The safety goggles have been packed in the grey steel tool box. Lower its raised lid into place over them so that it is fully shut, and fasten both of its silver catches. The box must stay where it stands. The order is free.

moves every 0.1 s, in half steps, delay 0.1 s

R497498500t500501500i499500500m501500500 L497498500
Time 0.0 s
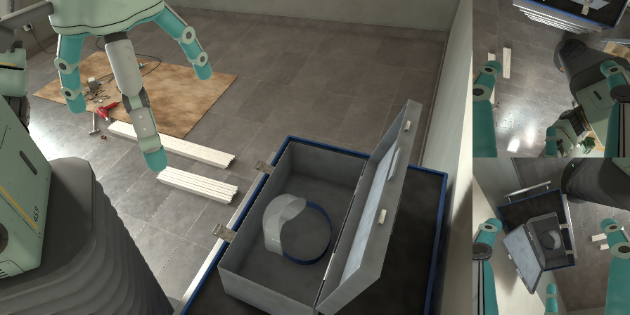C544 R470548323500600500470500595142t500418647i571541647m429541647e430524277 L433552414500600500530500405142t500582647i571459647m429459647e382525450

R506506505497496498500t500509500i492496500m508496500
R522520514494492495500t500512500i490494500m510494500
R543536527487486490500t500511500i491494500m509494500
R561550535485480486500t500508499i491495499m509495499
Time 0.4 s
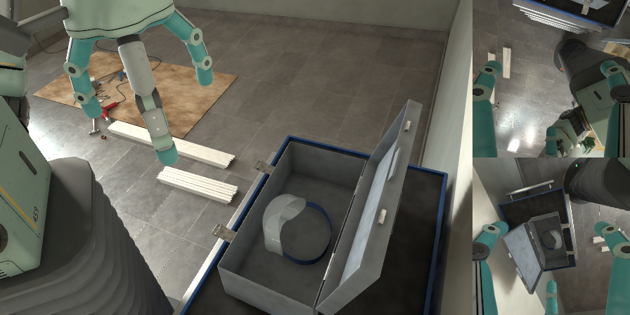C544 R474552325503600496466504594125t500430647i561535647m439535647e433526279 L433552414500600500530500405142t500582647i571459647m429459647e382525450

R572560541482474484500t500506500i491495500m509495500
R575564543480474483500t500505500i491495500m509495500
R575562543480474483500t500506500i490494500m510494500 L496498499
R573562542480474483500t500507500i490494500m510494500
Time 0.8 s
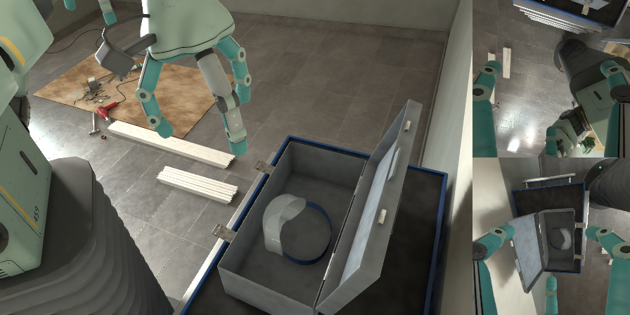C544 R487562333513598487453518587106t500436647i551530647m449530647e441529285 L434552414500600500530500405142t500582647i571459647m429459647e382525450

R572562541480474483500t500508500i490494500m510494500
R573562539481474481500t500508500i490494500m510494500
R575562540481474481500t500508500i490494500m510494500
R575564540481474481500t500508500i490494500m510494500
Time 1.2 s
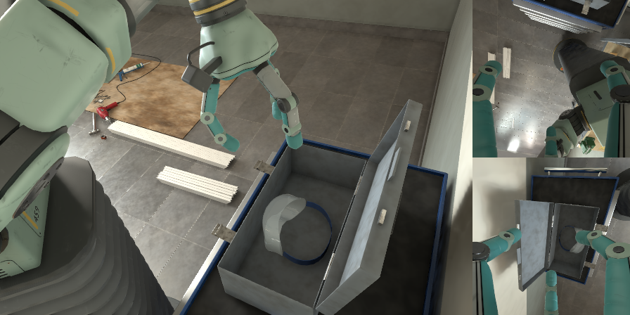C544 R504576341529593477441536572078t500447647i538522647m462522647e451536296 L433552414500600500530500405142t500582647i571459647m429459647e382525450

R575564540480474483500t500508500i495497500m505497500
R575562540480474483500t500511500i495497500m505497500
R575562540480474483500t500512500
R573562539480474483500t500504499i493496498m507496498
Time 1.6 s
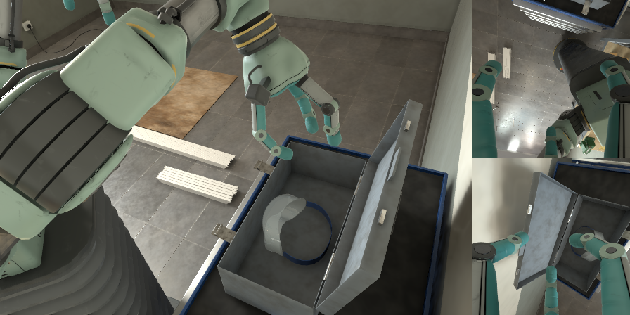C544 R519588350543586471435551556059t500460647i531518647m469518647e458544306 L433552414500600500530500405142t500582647i571459647m429459647e382525450

R570560537483474483500t500514496i480489492m520489492
R567558534483476483500t500505499i495497498m505497498
R556548529485480486500t500514497i488493496m512493496
R545538523488484489500t500496502i512507504m488507504
